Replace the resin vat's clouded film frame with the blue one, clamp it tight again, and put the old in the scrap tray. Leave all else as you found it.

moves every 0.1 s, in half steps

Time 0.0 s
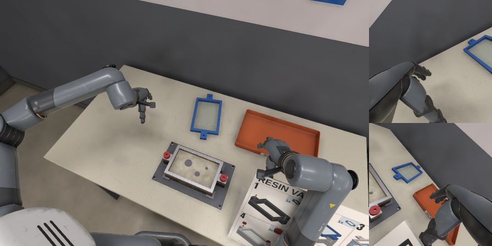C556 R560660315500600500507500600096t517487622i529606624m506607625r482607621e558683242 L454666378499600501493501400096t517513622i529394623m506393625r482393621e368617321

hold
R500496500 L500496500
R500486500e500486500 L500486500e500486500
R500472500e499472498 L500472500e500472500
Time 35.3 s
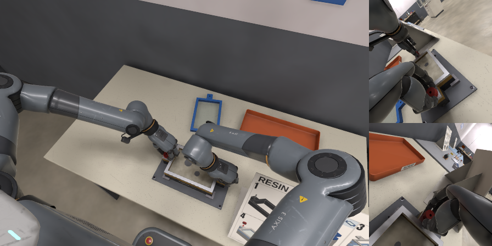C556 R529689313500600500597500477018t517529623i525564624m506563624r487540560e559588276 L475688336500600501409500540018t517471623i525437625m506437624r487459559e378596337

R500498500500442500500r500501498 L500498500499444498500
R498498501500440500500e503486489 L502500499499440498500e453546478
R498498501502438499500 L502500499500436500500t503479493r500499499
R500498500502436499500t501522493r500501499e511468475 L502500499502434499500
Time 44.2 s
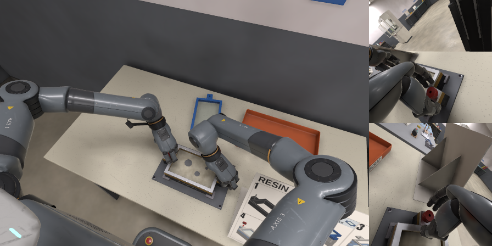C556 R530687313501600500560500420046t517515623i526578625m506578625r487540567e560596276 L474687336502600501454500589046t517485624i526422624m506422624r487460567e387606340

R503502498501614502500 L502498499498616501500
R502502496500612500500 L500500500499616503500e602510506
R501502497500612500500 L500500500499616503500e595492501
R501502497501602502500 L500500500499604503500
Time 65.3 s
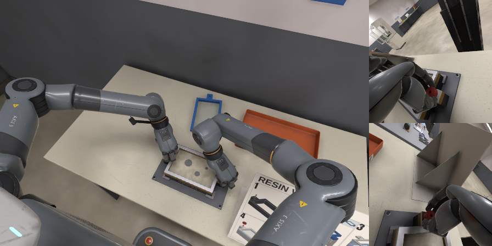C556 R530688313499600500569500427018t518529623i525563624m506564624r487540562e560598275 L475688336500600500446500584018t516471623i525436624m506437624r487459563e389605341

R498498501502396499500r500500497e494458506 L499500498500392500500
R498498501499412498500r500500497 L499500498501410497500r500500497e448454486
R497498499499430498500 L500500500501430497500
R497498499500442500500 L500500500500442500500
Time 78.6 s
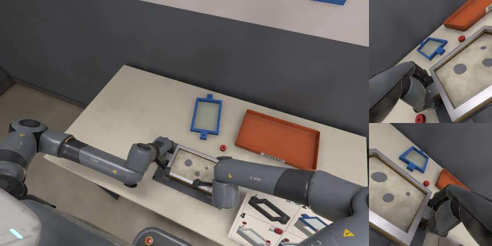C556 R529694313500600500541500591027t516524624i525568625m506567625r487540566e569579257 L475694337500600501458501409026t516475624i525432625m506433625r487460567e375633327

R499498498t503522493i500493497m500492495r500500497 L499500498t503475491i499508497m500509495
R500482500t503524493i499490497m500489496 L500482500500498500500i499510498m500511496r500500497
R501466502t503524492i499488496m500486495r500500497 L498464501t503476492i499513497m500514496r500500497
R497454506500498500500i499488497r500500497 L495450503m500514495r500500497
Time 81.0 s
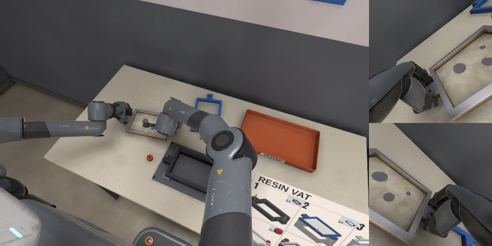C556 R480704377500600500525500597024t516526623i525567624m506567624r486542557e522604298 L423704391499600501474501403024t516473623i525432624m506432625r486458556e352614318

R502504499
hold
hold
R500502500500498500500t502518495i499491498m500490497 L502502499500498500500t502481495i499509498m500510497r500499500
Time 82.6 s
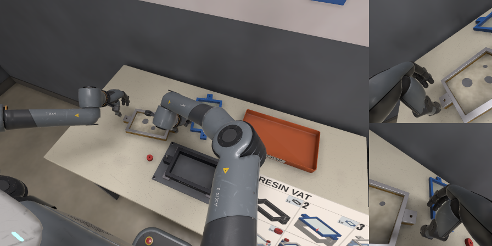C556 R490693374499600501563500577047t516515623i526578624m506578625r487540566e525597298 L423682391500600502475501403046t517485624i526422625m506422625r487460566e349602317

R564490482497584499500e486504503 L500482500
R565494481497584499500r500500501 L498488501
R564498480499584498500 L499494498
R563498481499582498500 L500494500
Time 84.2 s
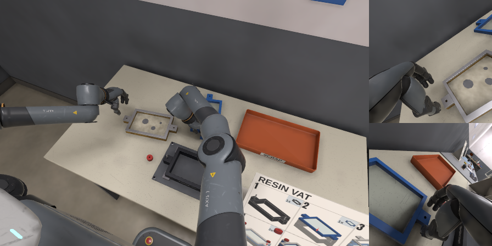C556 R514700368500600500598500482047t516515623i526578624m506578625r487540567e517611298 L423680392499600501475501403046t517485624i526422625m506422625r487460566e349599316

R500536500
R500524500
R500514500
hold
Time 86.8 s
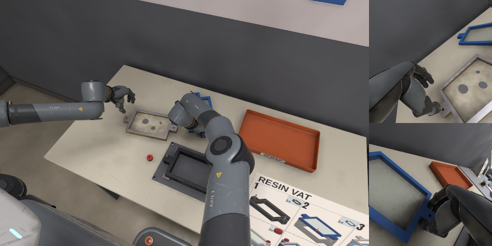C556 R515704370501600500599499517024t517526623i525566625m506566624r487542557e522609297 L430680393500600501463501407046t517485624i526422625m506422625r487460566e352602320

R516500505498472501500t503531488r500501499 L548500507500510500500
R521498504498470501500 L556502510500510500500
R525498504501470502500 L564502512500510500500
R527498503501468502500 L572500514500510500500
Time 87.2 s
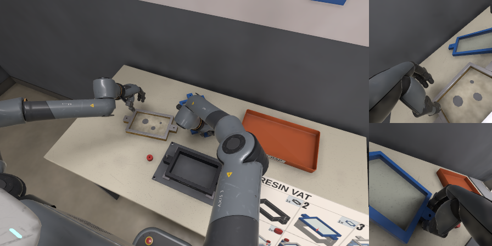C556 R519704371500600500593500538024t517526623i525566625m506566624r486543557e529605296 L442680396500600501456500410046t517485624i526422625m506422625r487460566e358606325

R531500503500468500500 L578500516500510500500
R536500503500470500500 L586498518502512499500
R539498503500470500500 L592496521502512499500
R542498501500470500500 L600504522500510500500
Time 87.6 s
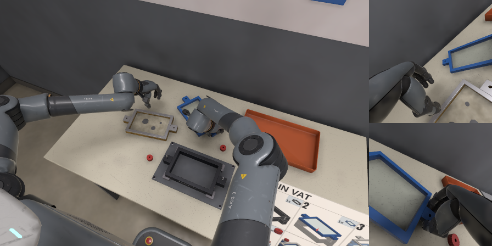C556 R526704372500600500581500558024t517526623i525566625m506566624r486543556e537602293 L461680400500600501448500414046t517485624i526422625m506422625r487460566e372612333

R545500502500470500500 L604514521500510500500
R547500501500470500500 L604524522502510499500
R544498500500472500500 L602532522503508501500e600522515
R538498499500478500500 L591538519502506499500
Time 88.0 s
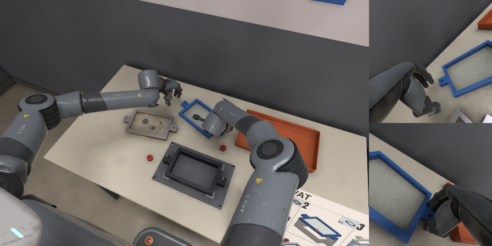C556 R536704372501600500566500575024t517526623i525566625m506566625r486543556e545600288 L483685405499600500442500418046t517485624i526422625m506422625r487460566e393618339

R530500499501482502500 L574536518502506499500
R518498499 L543524510
hold
hold
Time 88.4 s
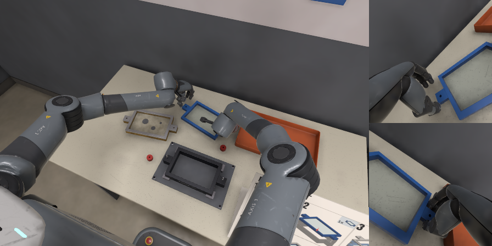C556 R541704372500600500560500580024t516526623i525566625m506566625r486543556e548600286 L494690408499600500440500420046t517485624i526422625m506422625r487460566e406621339

R497498502
hold
hold
hold
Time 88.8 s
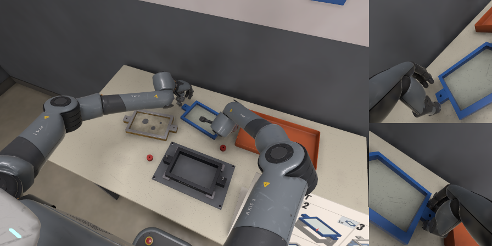C556 R540704373500600500560500580024t516526623i525566625m506566625r486543556e548600286 L493690408500600501440500420046t517485624i526422625m506422625r487460566e405621339

hold
R499498498 L502520503500504500500
L503542510500506500500
L504552507
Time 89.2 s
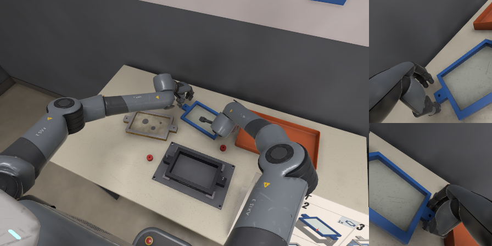C556 R540704372500600500560500580024t516526623i525566625m506566625r486543556e548600286 L494694409500600501438500421046t517485624i526422625m506422625r487460566e408623338

L502550503
L500540500
L499526498
L499514498502500499500
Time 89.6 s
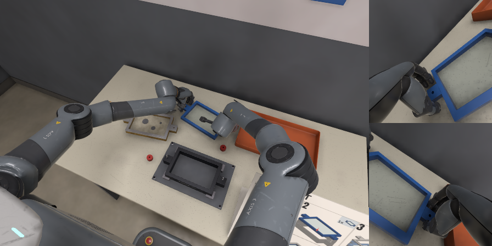C556 R540704372500600500560500580024t516526623i525566625m506566625r486543556e548600286 L494703409499600501438500421046t517485624i526422625m506422625r487460566e412627336

hold
hold
hold
R499500498500498500500t502529490i499484495m500485494 L498500501t500494500i499505500m500506500
L498500501500498500500t500488500i499511500m500512500
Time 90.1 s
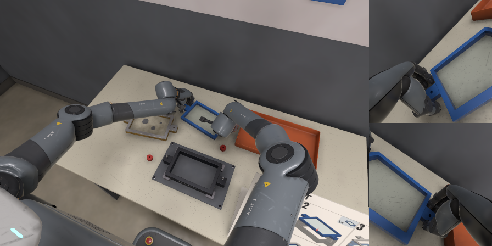C556 R540704372500600500560500580024t516526623i525566625m506566625r486543556e548600286 L494704409500600501438501422044t517484624i526423625m506423625r487460566e412628336

Rt502527491i499485496m500486495 Lt500488500i499512500m500513500
Ri499486496 L500500500500502500500i499512500m500513500
R500500500500502500500t502526491 L500500500500504500500t501497499i500500499m500501499
Lt502486496i500503498m500503497r500500498
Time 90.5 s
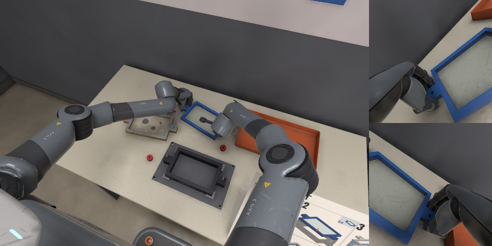C556 R540704372500600501560500580024t516526623i525566625m506566625r486543556e548600286 L494704409500600501437501422026t517477624i525434625m506434626r487460566e412628336

Lt502476492i500506497m500507495r500500497
R498496501 L500496500500498500500t502476492i499509497m500510495
R498482501 L500482500t502476492i499513496m500514495r500500497
R500466500500498500500 L500466500t503477493i499514497r500500497
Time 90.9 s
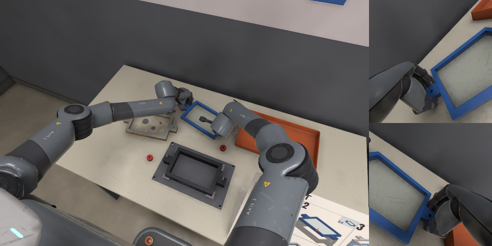C556 R540703372500600500560500580024t516526623i525566625m506566625r486543556e548599286 L494703409500600501438501422024t516473623i525432624m506432624r487460563e411627336

R499448494t503525492m500487494 L500446491i499513497e471468514
R494438481498498501500 L494434478500498500500r500500497
R487436461498494501500 L486436451500496500500
R484444440500492500500 L478444425500494500500
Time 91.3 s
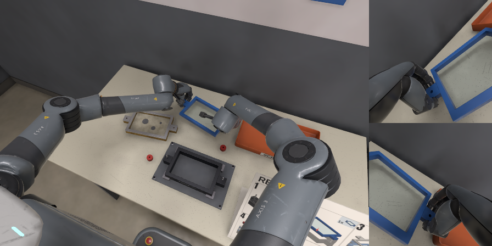C556 R539691368500600500558500581024t516526623i525566625m506566625r486543556e553589282 L493690404500600502439501421024t516474623i525433624m506433624r487460559e402621339

R483458425500490500500 L476456408500492500500m500513495r500499498
R481470419498490501500 L478468400497490499500
R482482416498490501500 L477482398497490499500e446498489
R482488416498488501500 L476488396498490501500r500499499e449500487
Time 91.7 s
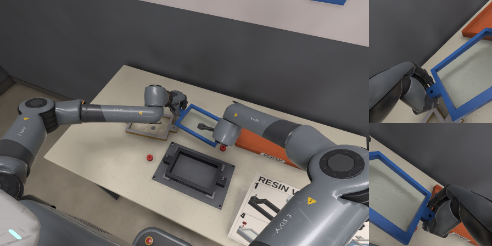C556 R536684351500600501553499585024t516526623i525566625m506566625r486543556e560579272 L487683384500600502445502416024t516474623i525433624m506433624r487459558e387620337

R481494414498488501500 L473494396498490501500e455504486
R481496414500490500500 L474494397498490501500e463506487
R483496413500490500500 L474494397498490501500
R484498415497490499500 L474496397498490501500
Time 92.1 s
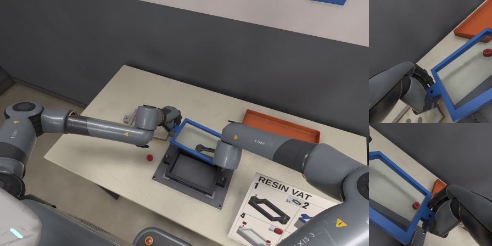C556 R533683333500600501546499589024t516526623i525566625m506566625r486543556e566574261 L481681362500600502452502412024t516474623i525433624m506433624r487458557e378622334

R484500415497490499500e519486452 L474500397498490501500
R487500420498490501500e518488451 L474502405498490501500
R488498433498490501500e513492458 L476502417498492501500
R488498447 L480502433498494501500
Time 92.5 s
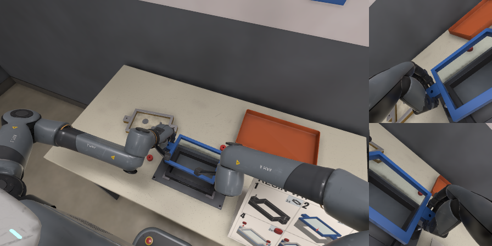C556 R530682316500600500539500592024t516526623i525566625m506566625r486543556e570572251 L476681342500600501458501409024t516474623i525433624m506433624r487458557e375626330

R492498470500496500500 L487502461
hold
L500502500
hold
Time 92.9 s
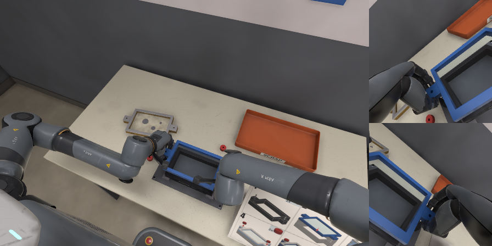C556 R529682312500600500538500593024t516526623i525566625m506566625r486543556e571572248 L475682337500600501459501409024t516474623i525433624m506433624r487458557e374627329

hold
hold
hold
hold
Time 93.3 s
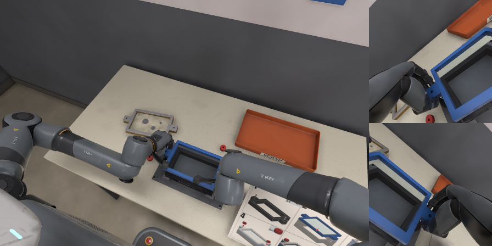C556 R529682312500600500538500593024t516526623i525566625m506566625r486543556e570572248 L475682337500600501459501409024t516474623i525433624m506433624r487458557e374627329

hold
R500510500 L500508500
R500520500 L499516498
R500520500 L499518498
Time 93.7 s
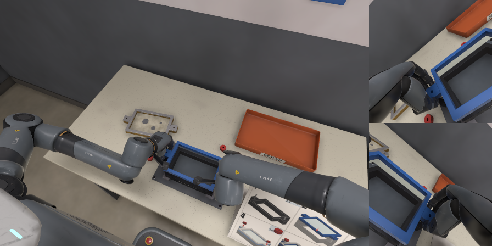C556 R529684312500600500538500593024t516526623i525566625m506566625r486543556e570574250 L475683337500600501459500409024t516474623i525433624m506433624r487458557e374628329

R501512502 L500514500
R502508499 L500510500
R502506499 L500506500
R500506500 L499506498
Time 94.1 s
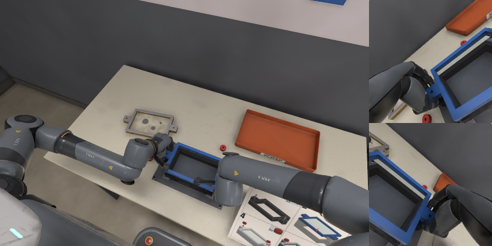C556 R529687313500600500538500593024t516526623i525566625m506566625r486543556e571575251 L475686337500600501459500409024t517474623i525433624m506433624r487458557e374629329

R500506500 L499506498e504498502
R500506500 L500506500
R500506500 L499506498
hold
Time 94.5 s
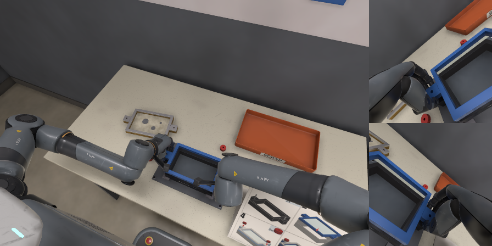C556 R529688313500600500538500593024t516526623i525566625m506566625r486543556e571576252 L475687337500600501459500409024t517474623i525433624m506433624r487458557e375629329

L499500498
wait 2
R499512498 L499516498
R499526498 L499530498
R499530498 L499532498
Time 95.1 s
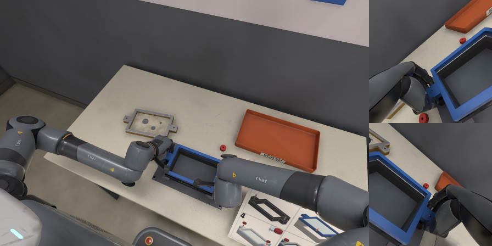C556 R529691313500600500538500593024t516526623i525566625m506566625r486543556e571578253 L475691337500600501459500409024t517474623i525433624m506433624r487458557e375631328

R499524498 L499526498
R499512498 L498514497
hold
R499500498 L499504498
